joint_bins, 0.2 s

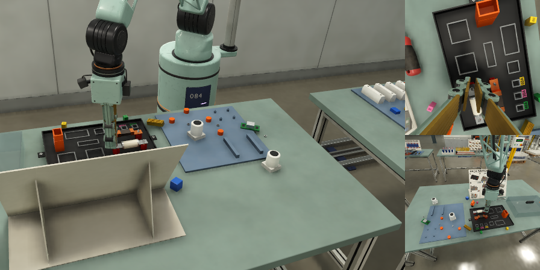R joints 41 38 102 0 41 69, 611 -507 856, 0 0 -100, -94 35 0, 13. Torso joints 5. Base. Camera 1671 -719 1617, -74 37 -56, 38 92 10

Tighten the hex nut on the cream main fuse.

127 128 128 127 127 64 19 128 128 128 128
